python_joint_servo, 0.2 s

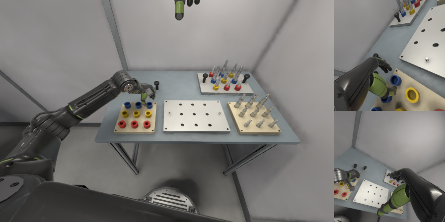R joints 140 7 -88 76 -79 97 -110, 424 43 495, 0 0 -100, 100 0 0, 96, tips 15 -12 123, 21 106 124, 4 106 125, -13 107 122, -28 104 102. L joints 48 45 -49 103 47 -70 27, 540 199 65, 0 -1 -100, -95 31 0, 49, tips 16 -17 124, 23 -81 126, 6 -82 125, -10 -40 65, -21 -39 59. Torso joints 437. Base. Camera 98 16 551, 62 11 -77, 18 -98 0
right.servo_j([2.438, 0.126, -1.528, 1.323, -1.375, 1.691, -1.928])
right.gripper.move(0.096)
right.move_thumb(0.015, -0.012, 0.123)
right.move_index(0.021, 0.106, 0.124)
right.move_middle(0.004, 0.106, 0.125)
right.move_ring(-0.013, 0.107, 0.122)
right.move_little(-0.028, 0.104, 0.102)
left.servo_j([0.845, 0.780, -0.850, 1.795, 0.828, -1.229, 0.471])
left.gripper.move(0.049)
left.move_thumb(0.016, -0.017, 0.124)
left.move_index(0.023, -0.081, 0.126)
left.move_middle(0.006, -0.082, 0.125)
left.move_ring(-0.010, -0.040, 0.065)
left.move_little(-0.021, -0.039, 0.059)
torso.move(0.437)
base.move(0.000, 0.000, 0.000)

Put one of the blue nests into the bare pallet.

left.servo_j([0.841, 0.781, -0.850, 1.796, 0.824, -1.225, 0.472])
left.gripper.move(0.034)
left.move_thumb(0.016, -0.022, 0.123)
left.move_index(0.023, -0.075, 0.125)
left.move_middle(0.006, -0.077, 0.124)
left.move_ring(-0.010, -0.041, 0.065)
